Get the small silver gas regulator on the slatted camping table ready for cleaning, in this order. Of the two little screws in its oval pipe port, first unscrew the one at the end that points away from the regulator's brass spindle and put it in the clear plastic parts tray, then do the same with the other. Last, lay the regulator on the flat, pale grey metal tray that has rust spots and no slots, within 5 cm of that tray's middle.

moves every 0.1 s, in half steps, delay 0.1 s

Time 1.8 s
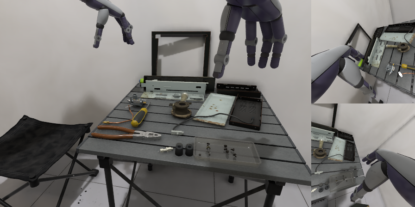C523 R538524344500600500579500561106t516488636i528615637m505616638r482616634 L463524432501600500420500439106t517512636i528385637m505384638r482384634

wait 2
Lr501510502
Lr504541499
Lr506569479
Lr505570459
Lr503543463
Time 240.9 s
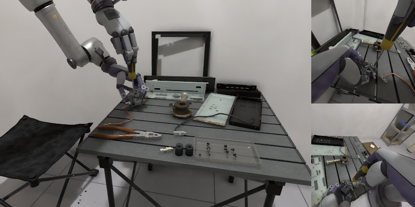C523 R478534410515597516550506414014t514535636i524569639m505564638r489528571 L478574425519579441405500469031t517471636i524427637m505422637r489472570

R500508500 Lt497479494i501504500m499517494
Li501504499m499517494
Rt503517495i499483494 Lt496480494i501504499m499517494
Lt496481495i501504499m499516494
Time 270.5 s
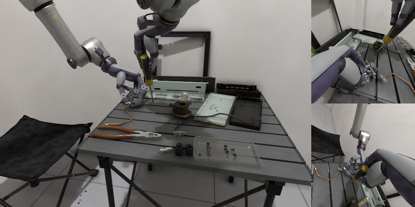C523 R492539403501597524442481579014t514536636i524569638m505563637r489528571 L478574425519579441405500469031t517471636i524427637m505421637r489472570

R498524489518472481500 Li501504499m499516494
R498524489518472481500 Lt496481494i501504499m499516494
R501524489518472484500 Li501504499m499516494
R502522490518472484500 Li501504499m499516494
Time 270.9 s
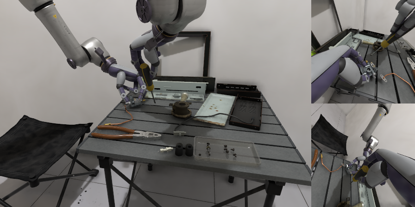C523 R492544401508592538424481562014t514536636i524569638m506563637r489528571 L478574425519579441405500469031t517471636i524427637m505421637r489472570

R501524489519472482500 Lt497479494i501505499m499517494
R501526489518474484500 Lt497478494i501505499m499517494
R500524492513480488500 Li501505499m499518493
R499522496507488493500 Li501505499m499518493
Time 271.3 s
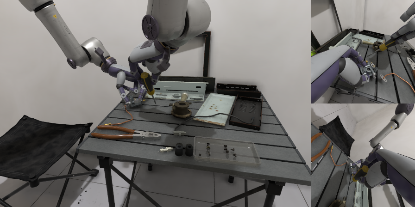C523 R492549399510584553410485542014t514536636i524569638m506563637r489528571 L478574425519579441405500469031t517471636i524427637m505421637r489472570

R501516499503494497500 Li501505499m499517493
R503510500t504519494 Lt497479494i501505499m499517494
R500504500500500500500 Li501505499m499517494
Li501504499m499517494
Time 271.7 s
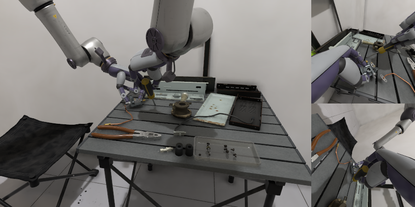C523 R492552399510582556408486536014t514536636i524569638m505563637r489528571 L478574425519579441405500469031t517471636i524427637m505421637r489472570

Lt497480494i501504499m499517494
Li501504499m499517494
R500504497503500500500t503516495i499484494m500499499 Li501504499m499517494
R498510491509500498500t503512497i499486496 Lt497479494i501504499m499517494
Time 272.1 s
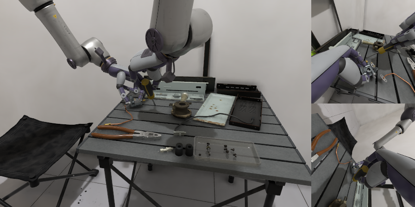C523 R492552399510582556408486536014t514536636i524569638m506563637r489528571 L478574425519579441405500469031t517471636i524427637m505421637r489472570

R495518483516500496500t503511497i499487496m500500499 Li501505499m499517493
R494524476520500495500t503510498i499488497 Li501505500m499517494
R494532473520500495500t503509498i499489497m500501501 Li501505500m499517494
R494540473517500495500i499490497 Li501505499m499517494
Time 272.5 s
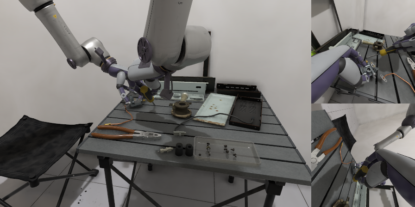C523 R491556395512574566407485534015t514535637i524569639m505564637r489528571 L478574425519579441405500469031t517471636i524427637m506421637r489472570

R495542474511500498500t502509498 Lt497481495i501504499m499516494
R495544477t502508498 Lt496482495i501503499m499516494
R497546481m500500499 Lt496483495i501503499m499515494
R496548484 Li501503500m499515495
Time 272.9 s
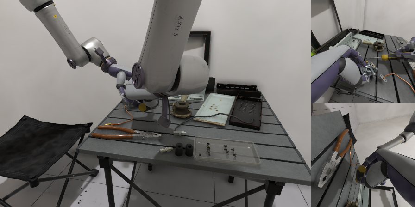C523 R490566390513569571407484533016t514534637i524569639m506565638r489528571 L478574425519579441405500469031t517471636i524427637m505421637r489472570

R498544489 Li501503500m499515495
R499534493 Lt497482495i501503499m499516494
R500524494 Li501503499m499516494
R500512497i499492497 Lt496483496i501503499m499515495
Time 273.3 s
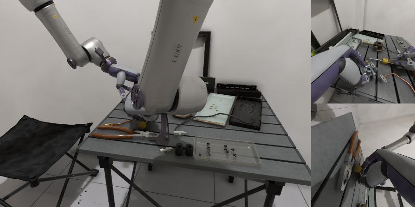C523 R490574388513569571407484533017t513534637i524568638m505566637r489528571 L478574425519579441405500469031t517471636i524427637m506421637r489472570

Rt504508498 Lt497482495i501503499m499516494
Rm500497499 Lt497481495i501504499m499516494
Li501504499m499516494
Rt505512497i499489497m500494499 Lt497480494i501504499m499516494
Rt506520494i499485495m500490497r500501501 Li501504499m499517494
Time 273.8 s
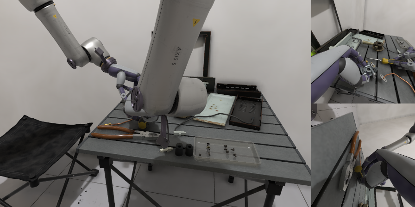C523 R490574387513569572407484533017t512534636i524569638m505567637r489528571 L478574425519579442405500469031t517471636i524427637m505421637r489472570

R501508499t504514496i499490497m500494498 Li501504499m499517494
Rt501502499i500499499m500499499r500499500 Li501505499m499517494
Rt500499500i500501500m500501499r500499499 Lt497479494i501505499m499517494
R500508500t501498501i500501500m500501500 Li501505499m499517494
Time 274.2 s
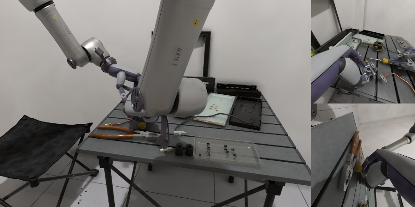C523 R490574387513569572407484533017t512535636i524570638m505568638r489528571 L478574425519579442405500469031t517471636i524427637m505421637r489472570

R500508500t501499501 Li501505499m499517494
Rt501499500i500500499m500501500 Li501505499m499517494
Rt501497500i500502500m500502500 Li501505499m499517494
Ri500503499m500502499 Lt497480494i501505499m499517494
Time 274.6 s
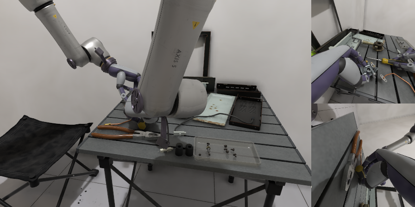C523 R490575387513569571407484533022t511532637i524571638m506570638r489527570 L478574425519579441405500469031t517471636i524427637m505421637r489472570

Rt502497500i500502500 Li501505499m499517494
Rt501499500i500502500 Li501504499m499517494
Rt501498500i500504500m500503500r500500504 Li501504499m499517494
Rt502499500r500501510 Li501504499m499517494
Rt503496500i501506500m500505501r500501510 Li501505499m499517494
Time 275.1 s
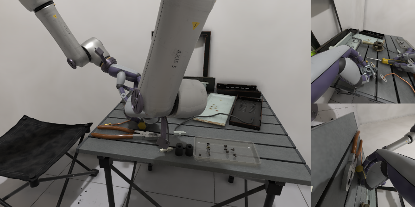C523 R490575387513569571407484533028t513529637i525574638m506572637r489527571 L478574425519579441405500469031t517471636i524427637m505421637r489472570

Ri500503500r500502510 Lt497479494i501505499m499517493
Rt503496500i500501500r500502508 Li501505499m499517493
Rt503497501i500499500r500502507 Li501505499m499517493
R501500499t504494501i500501500m500503500 Li501505499m499517494
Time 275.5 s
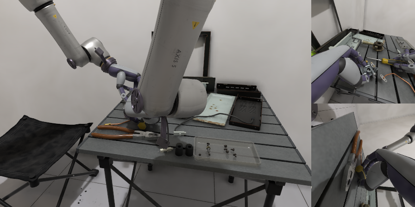C523 R490575387513569571407484533035t514527636i525579638m505577638r489529584 L478574425519579441405500469031t517471636i524427637m506421637r489472570

R500496497t504493501 Li501505499m499517494
R499490493t504492500i500503500m500504500 Li501505499m499517494
R498480489m500502500 Li501505499m499517494
R499472487t500499500 Li501505499m499517494
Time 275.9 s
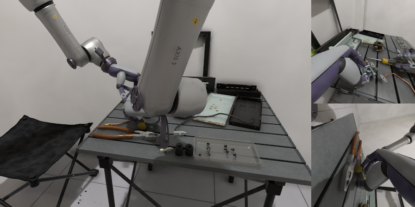C523 R490574387513569571407484533043t518521637i525580638m506580638r489530588 L478574425519579441405500469031t517471636i524427637m505421637r489472570

R498468489499504501500t498502500 Li501504499m499517494
R495464494498510504500t498503500 Lt497480494i501504499m499517494
R493464504495516507500 Li501504499m499517494
R494466511492524510500 Li501504499
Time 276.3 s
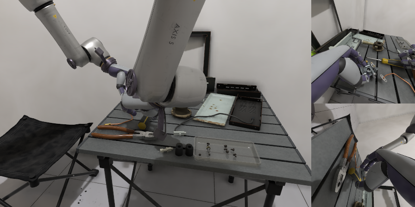C523 R489567384515570570409483537044t517520637i525581638m505581638r489530588 L478574425519579441405500469031t517471636i524427637m506421637r489472570

R492468518491530514500 Lt498479494i501505499m499517493
R492468521491534514500 Li501505499m499517493
R493468522491536514500 Li501505499m499517493
R492468524491536514500 Li501505499m499517494
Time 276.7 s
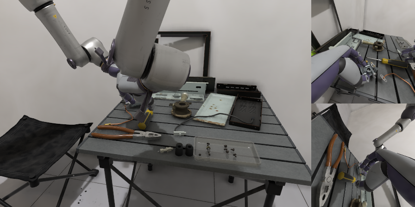C523 R488560387523576561421478557043t517521637i525582638m506581638r489530588 L478574425519579441405500469031t517471636i524427637m506421637r489472570

R493466525491536514500 Li501505499m499517494
R493470522490532512500 Li501505499m499517494
R495476518492526510500 Lt497479494i501505499m499517494
R497486511495518507500 Li501505499m499517494
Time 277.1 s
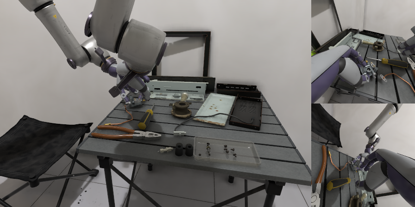C523 R487553392529582549441475577043t517521637i525582638m505581638r489530588 L478574425519579441405500469031t517471636i524427637m506421637r489472570

R498494504 Li501505499m499517494
Li501505499m499517494
Li501505499m499517493
Li501504499m499517493
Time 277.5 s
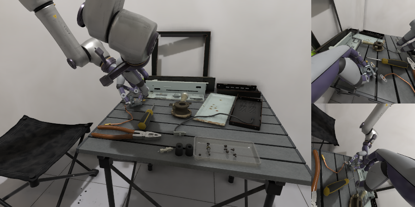C523 R487551393530584545448475582043t517521637i525582638m506581638r489530588 L478574425519579442405500469031t517471636i524427637m505421637r489472570

Ri500501500 Li501504499m499517494
Rt500494501i501507502m500493497 Li501504499m499517494
Rt500483502i502519502m500478489 Li501504499m499517494
Rt500473500i502524501m500463473 Li501504499m499517494
Rt500473498i502522499m500467470 Li501504499
Rt500481497i501516497m500480479 Li501504499m499517493
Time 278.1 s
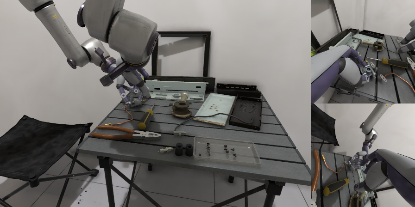C523 R487551393530584545448475582056t516506639i527598640m505560627r489530588 L478574425519579442405500469031t517471636i524427637m505421637r489472570

Rt500491498m500493490 Li501504499m499517493
Rm500495491 Li501504499
Li501504499m499517494
R500500503499502501500t500503501i500497501 Lt497478493i501505499m499518493
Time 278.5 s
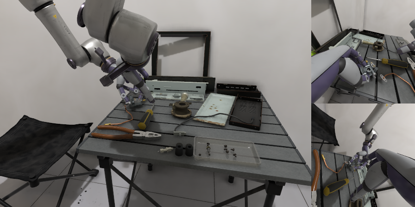C523 R487551393530584545448475582072t516488636i528614638m505539604r489530588 L478574425519579442405500469031t517471636i524427637m506421637r489472570

R498502510497508503500t500508502i499492502m500498497r500500499 Li501505499m499518493
R496502517495516507500t500501500i500499500m500499499r500500501 Li501505499m499518493
R495504524492524510500t500503500i500497500 Li501505499m499518493
R493504531491530511500t500506499i500494499 Li501505499m499518493
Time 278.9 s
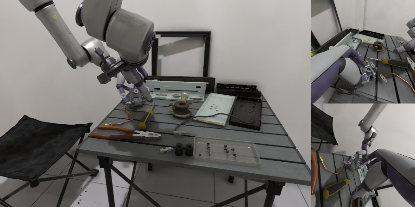C523 R486552395530586541454475585062t517493637i528609639m506536598r489530587 L478574425519579442405500469031t517471636i524427637m505422637r489472570

R491504532492532512500t500513500i499489500 Lt497477493i501506499m499518493
R493502531492532512500t500512500i499489500 Li501506499m499518493
R494504529490532512500t500512500i499489500 Li501505499m499518493
R494504532490532512500t500513500i499489500 Lt497478493i501505499m499518493
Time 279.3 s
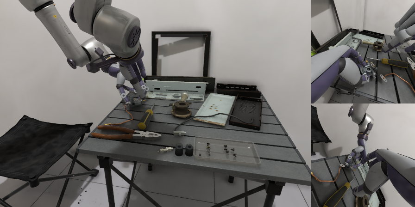C523 R485553401530591529477477595048t517503637i527600638m506536598r489530589 L478574425519579442405500469030t517471636i524427637m505422637r489472570

R494504532491532511500t500512500i499489500 Lt497479494i501505499m499517494
R493502531491532511500t500511500i499489500 Li501505499m499517494
R493504531491532511500t500510500i499488500 Li501505499m499517494
R496504531491532511500t500509500i499487500 Li501504499m499517494
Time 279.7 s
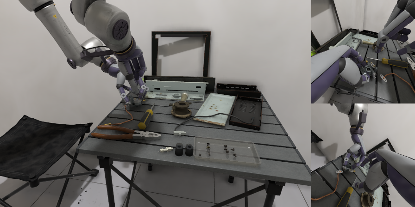C523 R484554407526595516503483599028t517517637i526587639m506536598r489530589 L478574425519579442405500469031t517471636i524427637m505421637r489472570

R496504531491530511500t500508500i499488500 Lt497480494i501504499
R494504529492528512500t500509500i499488500 Li501504499
R493508525494526511500t500509500i499493500 Li501504499
R496512522494522508500t500510500i499493500 Li501504499m499517493
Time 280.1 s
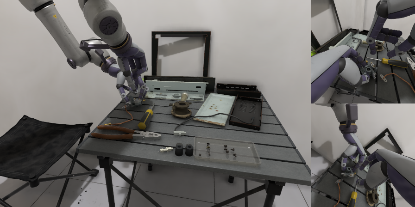C523 R482555413520598504527490596010t516527637i524571639m505536598r489530589 L478574425519579442405500469031t517471636i524426637m505421637r489472570

R498522515495514507500t500505499i499491498m500500499r500500499 Li501505499m499517493
R500528508497510506500t501516495i498479492m500499496r500499496 Lt497479494i501505499m499517493
R500526503t500502500i500499500m500501500r500501500 Li501505499m499517494
R500518500t501505499i500497499m500499500r500500499 Li501505499m499517494
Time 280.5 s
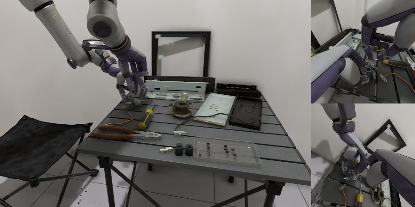C523 R481560416515599498539496592000t517537636i523559636m505536597r489530587 L478574425519579442405500469031t517471636i524427637m505421637r489472570

R501510499t499494502i501510504m500500502r500501502 Li501505499m499517494
Rt499498500i500504501 Li501505499m499517493
Rt499499501i501506502 Li501505499m499517493
Li501505499m499517493
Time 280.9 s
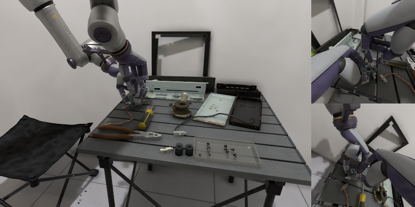C523 R482562416515599498539496592000t517537636i523562638m505536598r489531588 L478574425519579442405500469031t517471636i524427637m506421637r489472570

R499502499 Li501505499m499517494
R499506496 Li501505499m499517494
R499510493 Li501505499m499517494
R499512496 Li501505499m499517493
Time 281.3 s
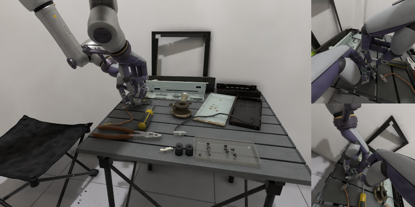C523 R481563416514599498539496592000t517537637i524564638m506536598r489531588 L478574425519579442405500469031t517471636i524427637m506421637r489472570

R499510499 Lt497480494i501504499m499517493
Li501504499m499517494
R500502500 Li501505499m499517494
Lt497479494i501505499m499517494
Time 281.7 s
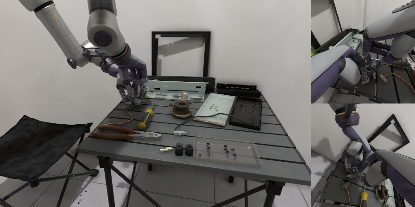C523 R481565415515599498539496592000t517537637i524564638m506536598r489531588 L478574425519579442405500469031t517471636i524427637m506421637r489472570

Li501505499m499517493
Li501505499m499517493
R500504500 Li501505499m499517493
R501506499 Li501505499m499517494
R500508497 Li501505499m499517494
R499508499 Li501505499m499517494
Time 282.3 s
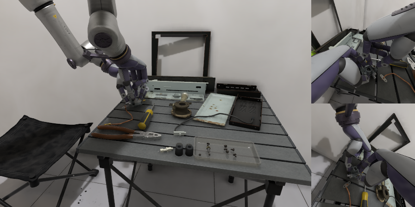C523 R481566415515599498539496592000t517537637i524564638m505536598r489531588 L478574425519579442405500469031t517471636i524427637m505421637r489472570

R499510499 Li501505499m499517493
R500508500 Li501505499m499517493
R501506501 Li501505499m499517493
R501504501 Li501504499m499517494
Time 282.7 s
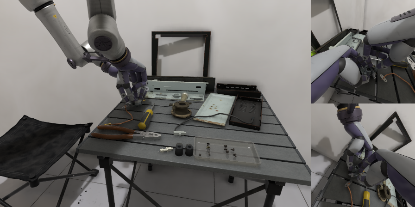C523 R481567415514599498539496592000t517537637i524564638m506536598r489531588 L478574425519579442405500469031t517471636i524427637m505421637r489472570

Li501505499m499517494
Li501505499m499517494
Li501505499m499517493
Lt497480494i501504499m499517493
Rt500503499i500498499 Li501504499m499517494
Rt500507498i500494498m500499498r500499498 Li501505499m499517494
Rt500505500i500495500m500500501r500500501 Lt497479494i501505499m499517494
Rt499504500m500500501r500500501 Li501505499m499517493
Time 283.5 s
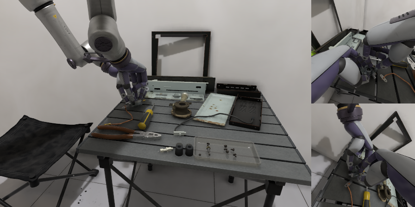C523 R481568415515599498539496592000t517538636i523562638m505536598r489531588 L478574425519579442405500469031t517471636i524427637m506421637r489472570

Ri500498501r500500501 Li501505499m499517493
Rt499506500i499496500 Li501505499m499517493
Ri500499500 Li501505499m499517494
Rt499505499m500499499 Li501505499m499517494
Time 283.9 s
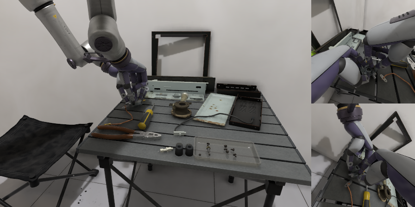C523 R481568415515599498539496592000t517539638i523559639m506537599r489530588 L478574425519579442405500469031t517471636i524427637m505421637r489472570

Rt500507498i500495498m500499498r500500499 Li501505499m499517494
Rt500510496i499490496m500498495r500499495 Li501505499m499517493
Rt500509497i499491497 Li501505499m499517493
R500500500t500509497i499491497m500498495r500499495 Lt497480494i501504499m499517494
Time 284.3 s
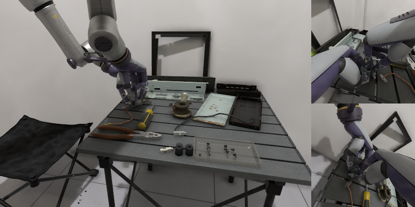C523 R481568415515599498539496592000t517540638i523558638m506537599r489530587 L478574425519579442405500469031t517471636i524427637m505421637r489472570

R500496500t500508498i499493498m500498495r500499495 Li501504499m499517494
R500492500t500506498i500495498m500498495r500499495 Li501504499m499517494
R500492500m500498495r500499495 Lt497479494i501505499m499517493
R500494500m500498495r500500497 Li501505499m499517493
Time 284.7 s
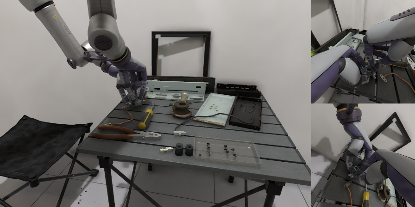C523 R481567415515599498539496592000t517542637i523554638m505537596r489529580 L478574425519579442405500469031t517471636i524427637m506421637r489472570

Rm500498495 Li501505499m499517493
Rt500505499i500497499m500498495 Li501505499m499517494
Rt500506499i500496499m500498495r500500499 Li501505499m499517494
Rt500507498i500495498m500498495r500500498 Li501505499m499517494
Rt500506498m500499496 Li501505499m499517493
Rt500502499i500500499m500499500r500500503 Li501505499m499517493
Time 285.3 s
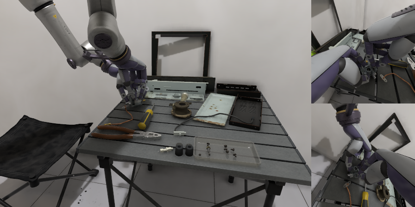C523 R481566415515599498539496592000t517543637i523554637m505536593r489529576 L478574425519579442405500469031t517471636i524427637m506421637r489472570

Rt499497500i500507501m500500504r500501509 Li501505499m499517494
Rt499495500i501510501m500501506r500502512 Li501505499m499517494
Rm500501505 Li501505499m499517494
Rm500501503 Lt497480494i501505499
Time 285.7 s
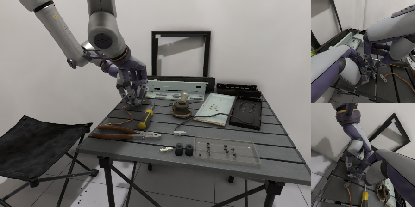C523 R481566415515599498539496592000t518540637i523562638m505536596r489530586 L478574425519579442405500469031t517471636i524427637m505421637r489472570

Ri500501500m500500502 Li501504499
Li501504499
Li501505499m499517493
Lt497479494i501505499m499517493
Rm500501501 Li501505499m499517493
Li501505499m499517494
Li501505499m499517494
R500502500 Li501505499m499517494
R500504497m500500501 Li501505499m499517493
R500508497 Li501505499m499517493
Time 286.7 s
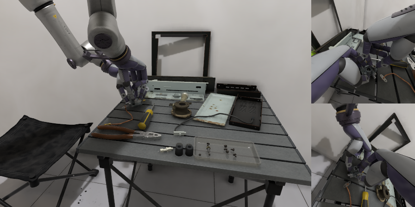C523 R481566415515599498539496592000t517538637i524564638m505536598r489531588 L478574425519579442405500469031t517471636i524427637m505421637r489472570

R501508499 Lt497480494i501505499m499517494
R501506501 Li501505499m499517494
Li501505499m499517494
R500502500 Li501505499m499517493
